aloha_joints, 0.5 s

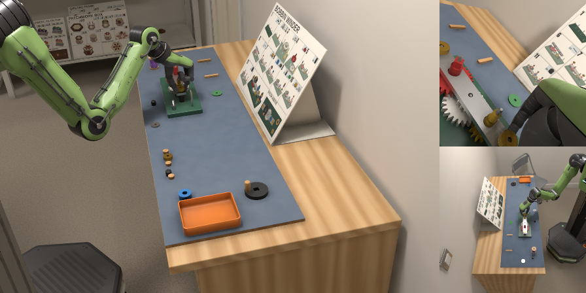R joints 18 8 112 -95 12, 541 -216 76, -1 -1 -100, 98 -21 -1, 10, tips 15 29 124, 16 62 125, 7 45 69, -10 41 62. Torso joints 700. Base. Camera -373 -1304 780, 58 60 -55, 68 -73 -6
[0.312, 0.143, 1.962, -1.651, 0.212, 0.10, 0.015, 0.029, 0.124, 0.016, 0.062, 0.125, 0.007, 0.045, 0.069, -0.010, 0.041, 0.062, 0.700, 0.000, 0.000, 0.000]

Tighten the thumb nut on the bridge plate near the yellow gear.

[0.313, 0.143, 1.962, -1.652, 0.212, 0.16, 0.008, 0.026, 0.124, 0.023, 0.066, 0.125, 0.007, 0.045, 0.069, -0.010, 0.041, 0.062, 0.700, 0.000, 0.000, 0.000]
